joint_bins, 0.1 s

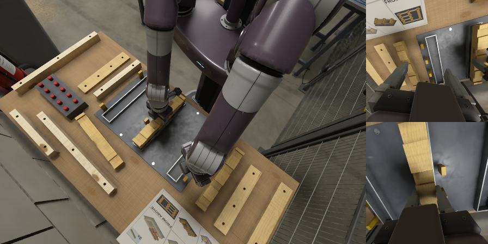R joints -44 47 19 89 -2 25 32, 373 107 82, 2 0 -100, 23 -97 0, 44. L joints 25 23 17 103 0 38 -37, 410 353 217, 0 0 -100, -21 -98 0, 94. Torso joints 786. Base. Camera 501 357 768, -27 -24 -93, -79 60 7

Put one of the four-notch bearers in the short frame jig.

128 128 128 128 128 128 128 91 128 128 128 128 128 128 128 255 128 128 128 128
